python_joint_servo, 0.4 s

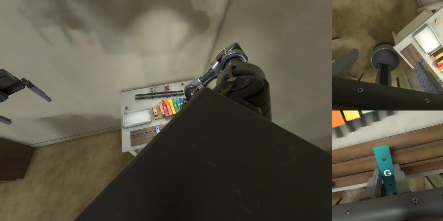R joints 51 71 -109 119 -41 -35 -21, 246 -419 88, 1 1 -100, -57 -82 -1, 24. L joints 117 6 -109 71 -84 31 152, 590 102 503, 0 0 -100, 0 -100 0, 110. Torso joints 916. Base. Head -49 57. Camera 97 -52 818, 36 -41 -84, -75 -66 0
right.servo_j([0.897, 1.233, -1.902, 2.084, -0.724, -0.615, -0.362])
right.gripper.move(0.024)
left.servo_j([2.042, 0.104, -1.909, 1.245, -1.462, 0.533, 2.660])
left.gripper.move(0.110)
torso.move(0.916)
base.move(0.000, 0.000, 0.000)
head.move(-0.851, 1.001)

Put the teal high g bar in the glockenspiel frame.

right.servo_j([0.884, 1.398, -1.873, 1.970, -0.606, -0.401, -0.612])
right.gripper.move(0.000)
left.servo_j([2.041, 0.104, -1.910, 1.243, -1.462, 0.533, 2.658])
head.move(-0.849, 1.001)
